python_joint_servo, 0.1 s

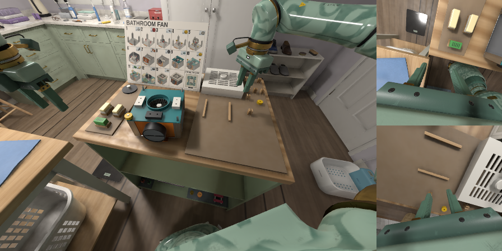R joints 128 56 -111 92 -111 110 -94, 536 -351 989, 0 1 -100, 100 3 0, 36. L joints 128 42 -109 81 144 -111 44, 578 282 1014, 0 0 -100, -47 -88 0, 60. Torso joints 233. Base. Head -17 50. Camera 186 -22 1262, 61 -19 -77, -29 -96 0
right.servo_j([2.241, 0.984, -1.930, 1.608, -1.945, 1.923, -1.642])
right.gripper.move(0.036)
left.servo_j([2.226, 0.737, -1.900, 1.421, 2.519, -1.936, 0.775])
left.gripper.move(0.060)
torso.move(0.233)
base.move(0.000, 0.000, 0.000)
head.move(-0.296, 0.874)

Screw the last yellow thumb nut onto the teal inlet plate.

right.servo_j([2.247, 1.018, -1.965, 1.589, -1.955, 1.906, -1.848])
